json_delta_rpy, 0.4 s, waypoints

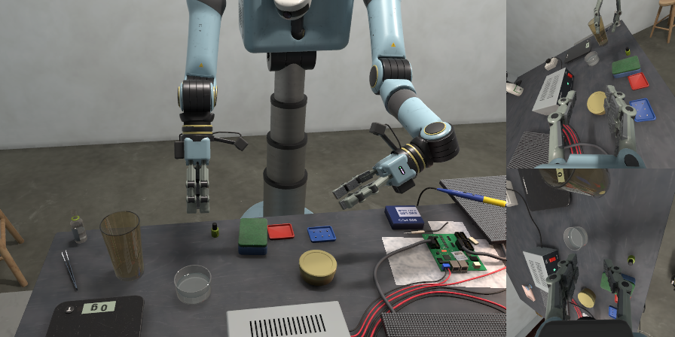R 587 -301 131, 47 -5 -88, -88 1 -47, 45. L 638 -3 159, 22 -88 -42, -87 2 -50, 50. Camera 1334 -270 696, -84 9 -54, 11 99 0

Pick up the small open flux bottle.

{"right": {"position": {"x": -38.0, "y": -94.5, "z": 7.9}, "rotation": {"roll": -11.9, "pitch": 5.4, "yaw": 12.7}}, "left": {"position": {"x": 8.7, "y": -18.3, "z": 9.4}, "rotation": {"roll": -17.0, "pitch": 18.1, "yaw": 10.1}}}
